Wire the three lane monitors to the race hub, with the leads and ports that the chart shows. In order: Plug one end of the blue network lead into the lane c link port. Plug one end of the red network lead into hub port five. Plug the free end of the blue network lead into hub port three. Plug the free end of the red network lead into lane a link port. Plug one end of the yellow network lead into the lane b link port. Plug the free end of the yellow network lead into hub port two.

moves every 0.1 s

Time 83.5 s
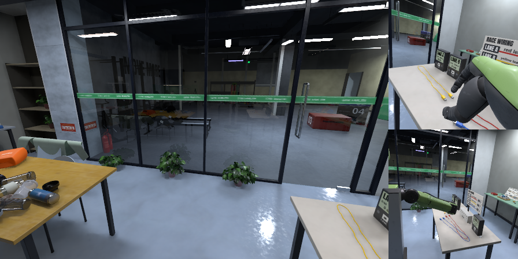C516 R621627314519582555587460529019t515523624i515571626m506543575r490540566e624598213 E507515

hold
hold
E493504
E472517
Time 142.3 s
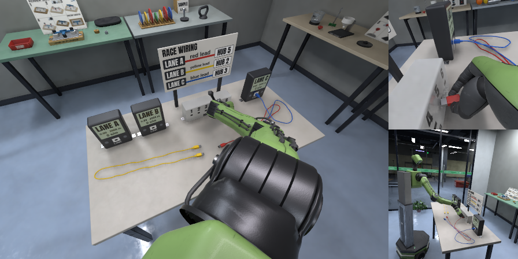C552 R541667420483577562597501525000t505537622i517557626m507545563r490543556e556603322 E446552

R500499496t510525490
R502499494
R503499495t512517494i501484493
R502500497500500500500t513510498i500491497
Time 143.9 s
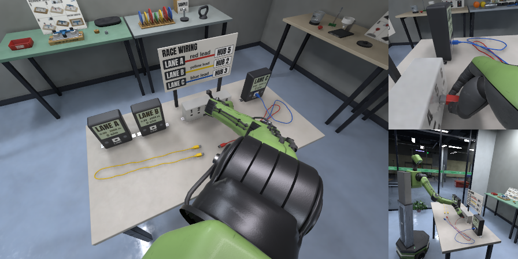C552 R541667420487580559597498523002t509535623i516559626m507545563r490543556e554604323 E446552

Rt505519493i503480492
Rt506521492i504477490
R498499502t507523491i505474489
Rt508525489i504472487
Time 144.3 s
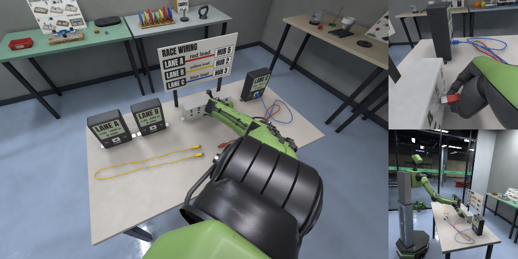C552 R540667420487580559597499523000t505539621i518555625m507545563r490543556e554604323 E446552

hold
R500500498t513523491i503478489
R501501494t514519493i502480490
R502501493t515516495i502483492
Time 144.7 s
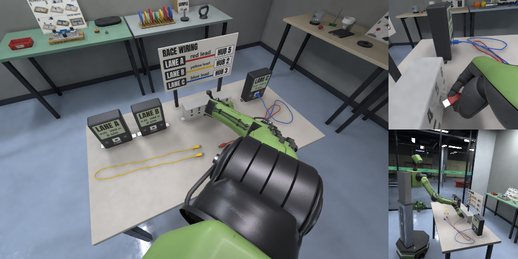C552 R541667419487580559597498523000t502541620i519554625m507545563r490543556e555604322 E446552

R502500495t515508499i500491497r500501499
Rt516507499i498493497
Ri496492497
hold
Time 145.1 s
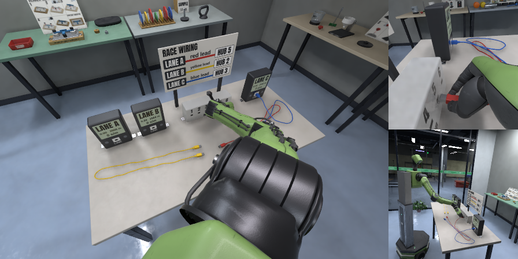C552 R541668418487580559597498523002t512536623i516559626m507545563r490544555e556604322 E446552

Rt507511496
hold
R500500500500497499500t501512496
R500500500499494497500
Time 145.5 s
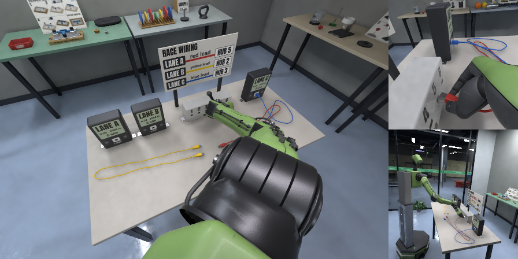C552 R541668418487580559597497526003t513534623i515559627m507545563r490544555e556604322 E446552

R500500500498492496500
R500500499498492496500
R500500499499493497500
Rt502513496
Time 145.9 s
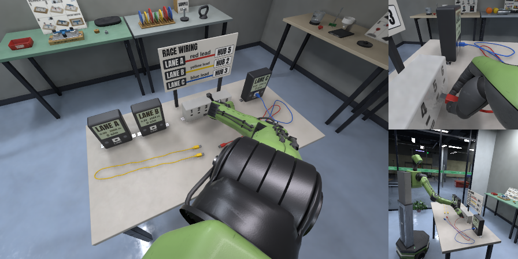C552 R541668418485582556593493536003t512534623i515559626m507545563r490544555e559603321 E446552

hold
hold
hold
Rt502513496
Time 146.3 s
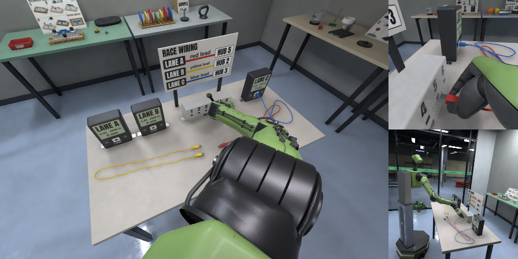C552 R541668418485582556593493536003t511535623i515559626m507545563r490544555e559603321 E446552

hold
hold
hold
R498500500497501496500
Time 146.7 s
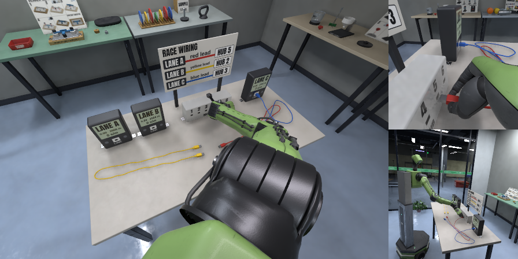C552 R541668418485582555593493536002t510535623i515559626m507545563r490544555e559603321 E446552

R497499501494502494500
R497499501495502495500t503512497i503486495
hold
hold
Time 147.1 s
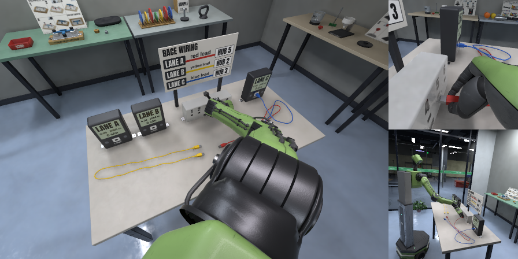C552 R541668418491586551593490534002t509535623i517558626m507545563r490544555e555604322 E446552

R501499500
hold
hold
R501499500504500503500t504513496i500489496
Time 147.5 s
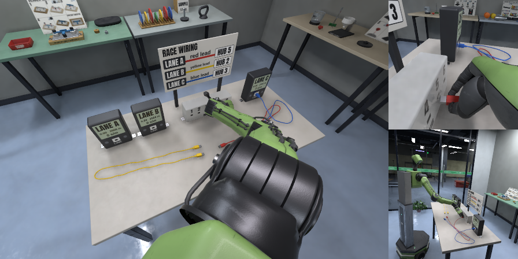C552 R541668418491585551593490534002t508535623i517558626m507545563r490544555e555604322 E446552

R503499500508499507500
R504499499509498510500
R503499498508498510500
R500500498505499506500
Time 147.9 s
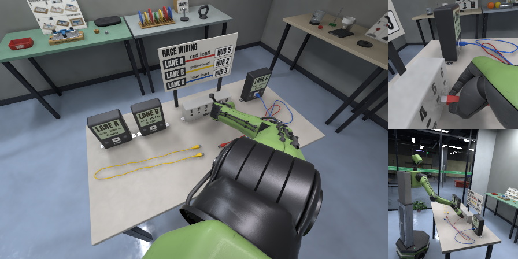C552 R541667418479577560593498536002t508535623i516558626m507545563r490544555e561601321 E446552

hold
hold
R500500500500500500500
hold
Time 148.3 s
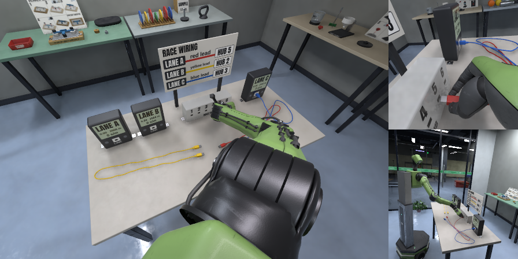C552 R541667418478576561593498536002t508535623i516558626m507545563r490544555e562601320 E446552

R500499500499502499500
R500499502497505496500
R498499502495506495500
R497499501494507495500
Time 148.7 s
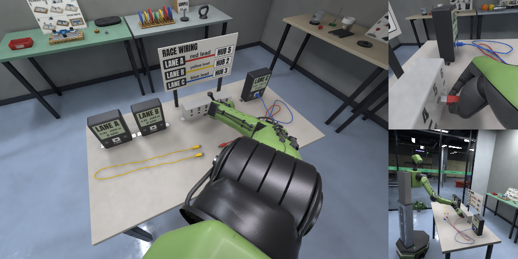C552 R541667419486580558595495530002t508535623i516558626m507545563r490544555e559602321 E446552

R497500500495505496500
R499499500497503498500
R500499499
hold
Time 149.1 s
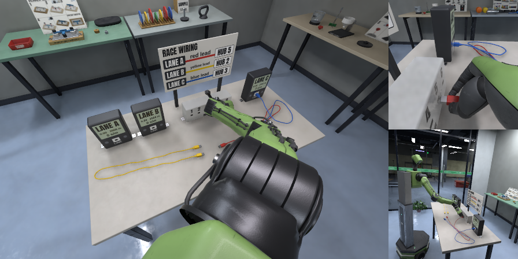C552 R541667418490583555596494526002t508535623i516558626m507545563r490544555e555604323 E446552

hold
hold
R502499496500493497500t505511497
R503498492500486494500t506509498i502490497
R504498489499482493500t506508498i502491497
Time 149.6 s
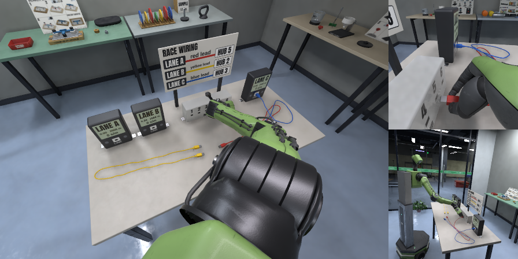C552 R542666417489583554593490535002t508535623i516558626m507545563r490544555e560602321 E446552

R503499490499482493500t505508498i501492498r500499501
R502500491499482494500t504507498i501493498
R500501492499482495500m500499501
R500501492498481495500t503506498r500500501
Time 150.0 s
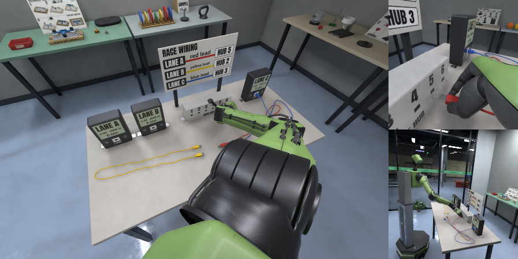C552 R542666413483585550580483558003t511534624i516559626m507545563r490543556e569596319 E446552

R500501492498481496500m500499502
R500502493497481496500r500499502
R500502493497482497500t502506499
R500502493496482497500
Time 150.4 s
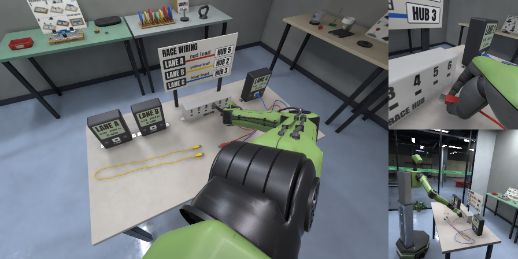C552 R542667410475588541561481577003t511533624i517558626m507544565r490542558e575588320 E446552

R500502493496481497500m500500501
R499502494496481498500
R499501493495482500500
R499502493494482501500
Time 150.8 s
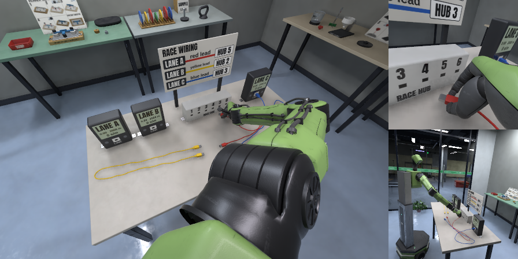C552 R541668407469591528537485591004t512533624i517558626m507544565r490542558e578580322 E446552

R499502492494482503500
R500503492494484505500
R500503492494486508500
R500504490495488511500
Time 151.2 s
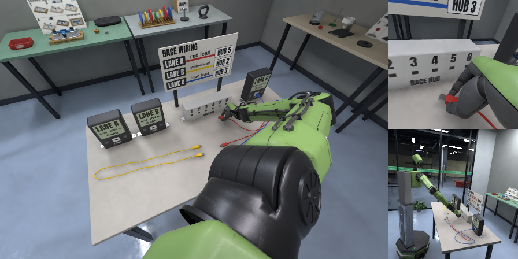C552 R540669403458590512516494599004t512533624i517558626m507544566r490542558e579577323 E446552

R499504488495489513500
R498505486496490514500
R497507483497491515500
R495509481499492516500
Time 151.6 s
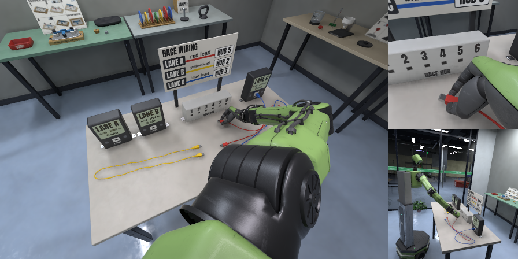C552 R538671397440580499501502600004t512533624i517558626m507544566r490542558e579583319 E446552

R494509481500493515500
R496509485501496510500
R498509491501499505500
R498508496502501502500
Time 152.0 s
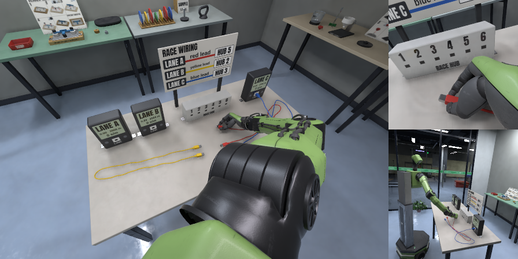C552 R536674391429570496495501600004t512533624i517558626m507544566r490542558e578592315 E446552

R499508498
R499509499502502500500
R500509499502502499500
R500506500
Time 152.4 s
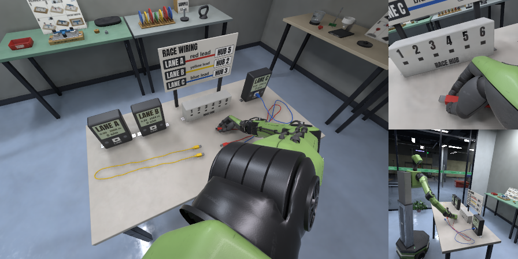C552 R535678390429570499497498600004t513533624i517558626m507544566r490542558e576595313 E446552

hold
Rt499507498i501491497
Rt498508498i501490497m500500499r500501499
Rt498507498i501492498
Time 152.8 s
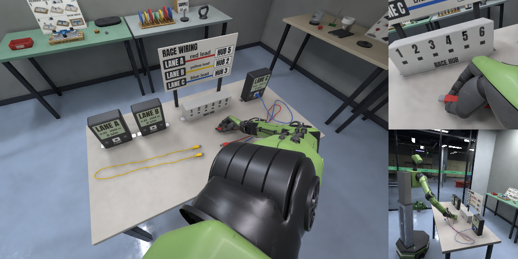C552 R535678391429570500497498600003t514533624i517558626m507544565r490542558e576596313 E446552

Rt499503499i500497499r500500499
Rt500499500i500501500m500500501r500499501
Rt500498500i500502500m500500501
Rt500496500i500503500
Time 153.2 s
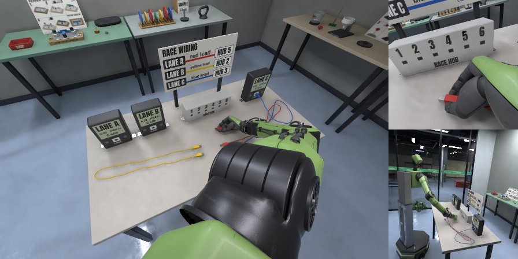C552 R535678391429570500497498600005t515533624i516560627m507544565r490542558e576596313 E446552

Rt499495500i500503499
R499501499t499489501i499510499m500500502r500499503
Rt499488500i499508499r500499505
Rt499489501i499505500m500498505r500499506
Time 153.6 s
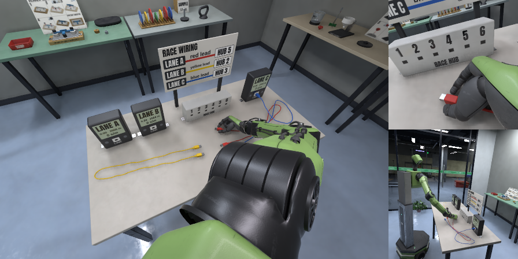C552 R535678390429570500497498600016t516525624i516568625m507544567r490541561e576596313 E446552

Rt498492500m499500506
Rt499498500m499500506r500500503
Rt499507499i500495499r500500501
Rt500514498i501490497m500500498r500500498
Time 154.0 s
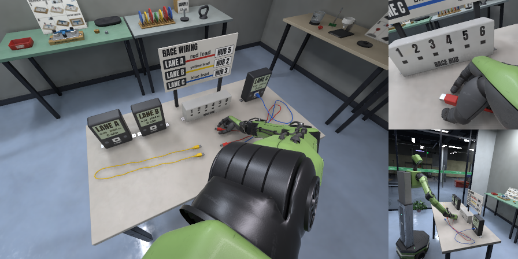C552 R535678390429570500497498600020t516521624i516569626m506543573r490540565e576596313 E446552

Rt500517497i501487496r500500497
Ri501491498
Rt499493502i499508502m500500502r500500503
Rt498490503i498510503
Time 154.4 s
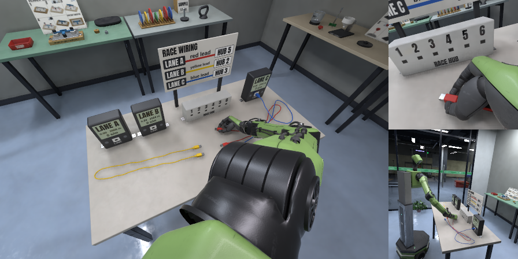C552 R535679390429570500497498600005t516533623i516561624m506543571r490540563e576596313 E446552

Rt498489502i498511502
Rt498491502i499504501m500500502
hold
R500497500t498495500i500501500e500496500
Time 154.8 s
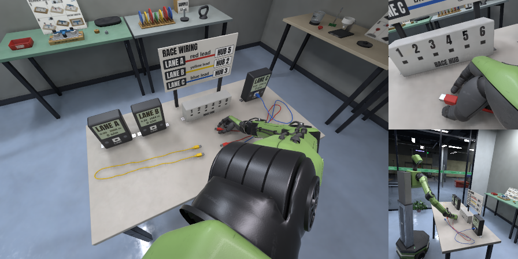C552 R535678391429570500497498600018t516523625i515569626m506543574r490541566e576596313 E446552

R500489500t498497500e500489500
R500482500t499501499i500500499e500482500
R500481499t500504500i500499500e500481500
R500487499t501505499e500487499
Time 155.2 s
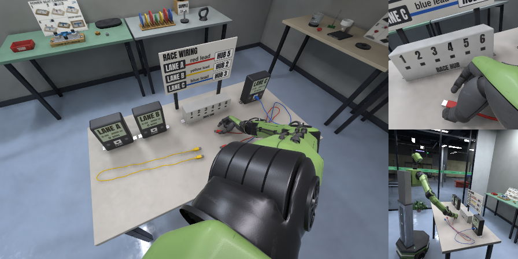C552 R535678390429570500497498600020t514522625i515569625m506543574r490541566e576596313 E446552

Ri500499500
hold
hold
R499499500
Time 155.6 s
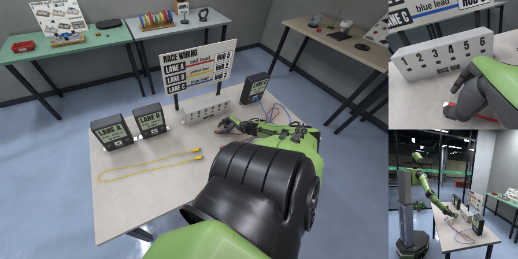C552 R535678390429570500498498600016t515525624i515568625m506543574r490541566e576596312 E446552

hold
R502502500500502503500
R507508500500506509500
R507513499500507511500
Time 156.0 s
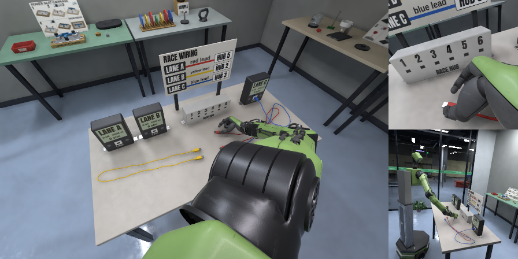C552 R536679391425567502501498600016t515525624i515568625m506543574r490541566e574599312 E446552

R502514499500506506500
R497512500500504498500
R496510499499502491500
R497507498499501490500
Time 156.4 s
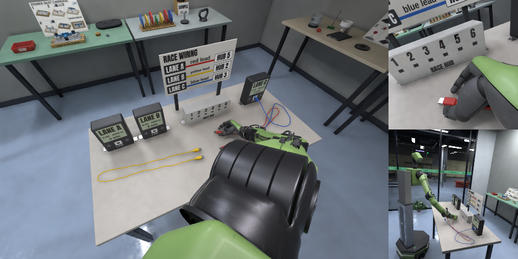C552 R536685390425566506507499600016t515525624i515568625m506543574r490541566e572603310 E446552

R499502499500500493500
hold
Rt499500500
hold
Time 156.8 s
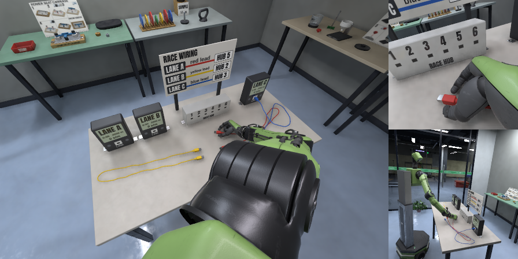C552 R536685390430571506507498600016t516525624i515568625m506543574r490541566e573602310 E446552

R500500500t500504500i500496500
hold
Ri500496500
Rt499504500i500495500
hold
